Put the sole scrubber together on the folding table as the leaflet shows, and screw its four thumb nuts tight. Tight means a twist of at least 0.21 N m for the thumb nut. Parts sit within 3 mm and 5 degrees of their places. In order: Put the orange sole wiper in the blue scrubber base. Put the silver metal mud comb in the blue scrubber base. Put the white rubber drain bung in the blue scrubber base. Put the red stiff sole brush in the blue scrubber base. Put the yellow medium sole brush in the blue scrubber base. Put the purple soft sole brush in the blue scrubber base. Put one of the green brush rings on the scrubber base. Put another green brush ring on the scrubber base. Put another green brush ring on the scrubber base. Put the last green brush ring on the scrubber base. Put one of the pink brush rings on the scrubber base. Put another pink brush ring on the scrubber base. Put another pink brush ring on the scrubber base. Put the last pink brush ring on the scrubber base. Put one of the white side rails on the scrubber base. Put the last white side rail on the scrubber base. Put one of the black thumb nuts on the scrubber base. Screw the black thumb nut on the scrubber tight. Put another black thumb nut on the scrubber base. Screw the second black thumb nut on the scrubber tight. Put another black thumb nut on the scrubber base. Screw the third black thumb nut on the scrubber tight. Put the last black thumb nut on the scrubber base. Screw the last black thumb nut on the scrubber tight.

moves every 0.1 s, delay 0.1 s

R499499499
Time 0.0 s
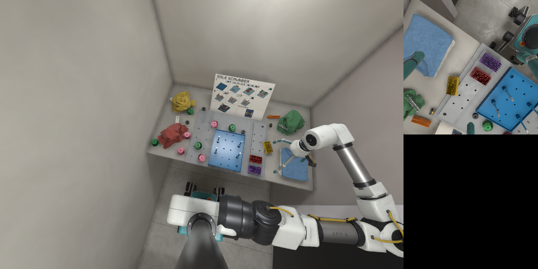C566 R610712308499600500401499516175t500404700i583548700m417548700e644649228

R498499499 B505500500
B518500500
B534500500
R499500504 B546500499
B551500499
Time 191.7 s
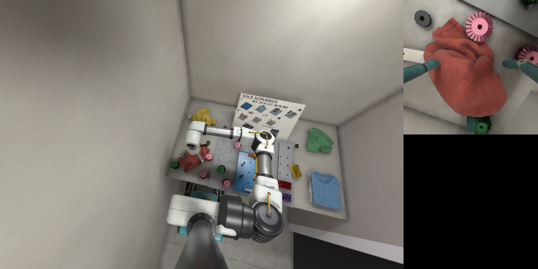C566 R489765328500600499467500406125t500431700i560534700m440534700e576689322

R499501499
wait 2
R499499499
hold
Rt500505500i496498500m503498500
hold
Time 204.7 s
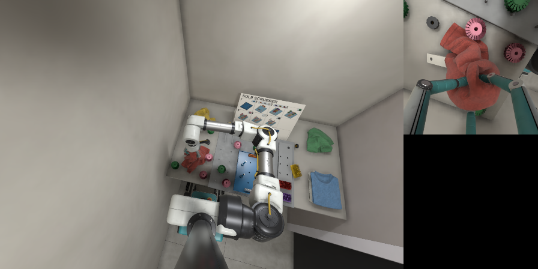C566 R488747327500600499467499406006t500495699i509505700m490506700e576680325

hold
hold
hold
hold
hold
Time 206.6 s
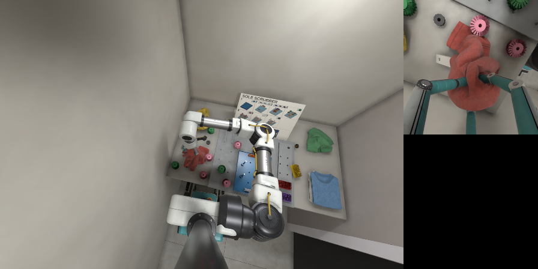C566 R484742330500600499467499406006t500495699i509505700m490506700e570676328

R488486508
R488487507
R490489506
R491491505
R492492504
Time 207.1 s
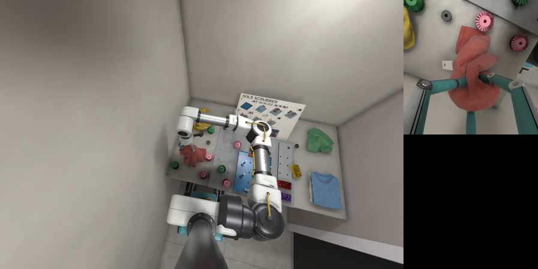C566 R480738333500600499467499406006t500495699i509505700m490506700e567674329

R494493503
R495495502
hold
hold
hold
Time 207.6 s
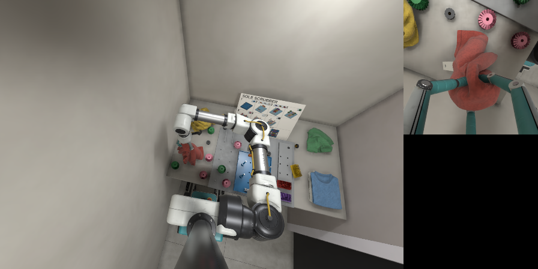C566 R478735335500600499467499406006t500495699i509505700m490506700e565673330

hold
hold
hold
hold
hold
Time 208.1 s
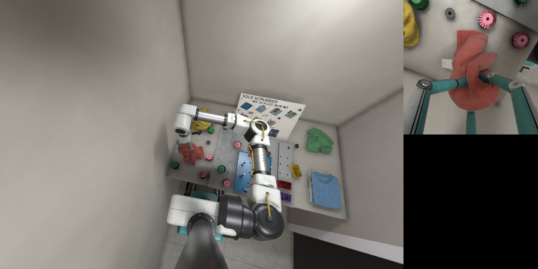C566 R478735335500600499467499406006t500495699i509505700m490506700e565673330

hold
hold
hold
hold
hold
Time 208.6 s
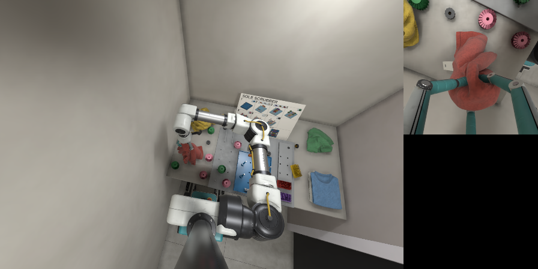C566 R478735335500600499467499406006t500495699i509505700m490506700e565673330

hold
hold
hold
hold
hold
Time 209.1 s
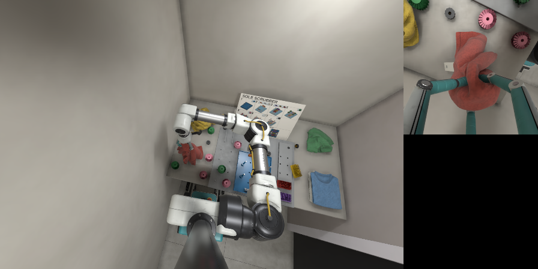C566 R478735335500600499467499406006t500495699i509505700m490506700e565673330

hold
hold
hold
hold
hold
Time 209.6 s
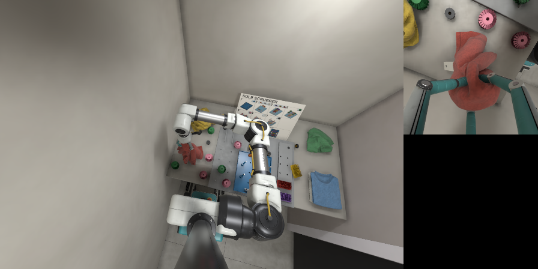C566 R478735335500600499467499406006t500495699i509505700m490506700e565673330

hold
hold
hold
hold
hold
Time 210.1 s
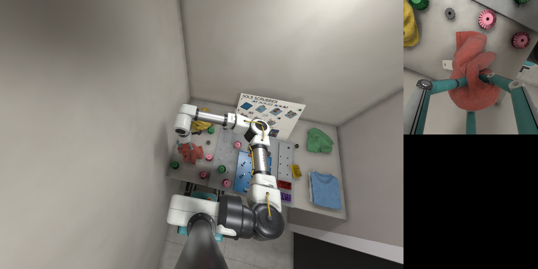C566 R478735335500600499467499406006t500495699i509505700m490506700e565673330

hold
hold
hold
hold
hold
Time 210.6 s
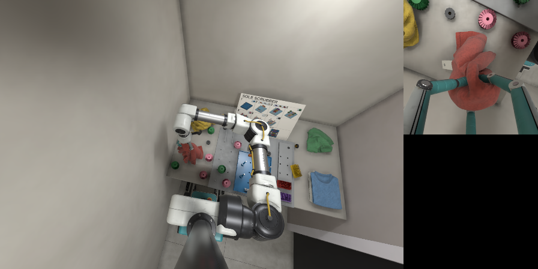C566 R478735335500600499467499406006t500495699i509505700m490506700e565673330

hold
hold
hold
hold
hold
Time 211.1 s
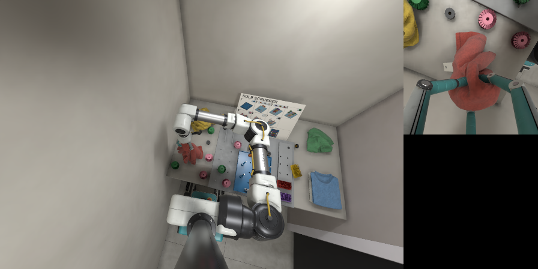C566 R478735335500600499467499406006t500495699i509505700m490506700e565673330

hold
hold
hold
hold
hold
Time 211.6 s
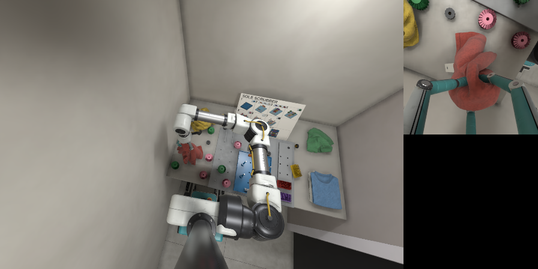C566 R478735335500600499467499406006t500495699i509505700m490506700e565673330

hold
hold
hold
hold
hold
